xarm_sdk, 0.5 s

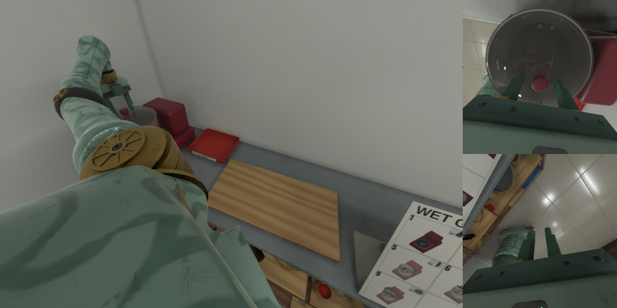R 498 -361 145, 0 0 -100, 10 -100 0, 22. L -26 816 274, 1 0 -100, 84 54 1, 60. Base. Head 64 43. Camera 110 75 599, 32 66 -68, 90 -44 0
right.set_servo_cartesian([497.9, -361.2, 145.1, 179.9, 0.1, 5.5])
right.set_gripper_position(169)
left.set_servo_cartesian([-25.7, 816.0, 274.0, 179.5, 0.0, 123.0])
left.set_gripper_position(461)
base.move(0.0, 0.0, 0.0)
head.move(64.1, 43.1)

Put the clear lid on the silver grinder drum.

right.set_servo_cartesian([498.0, -361.3, 145.1, 179.9, 0.2, 5.5])
left.set_servo_cartesian([-24.4, 813.0, 317.0, 179.6, 0.0, 122.9])
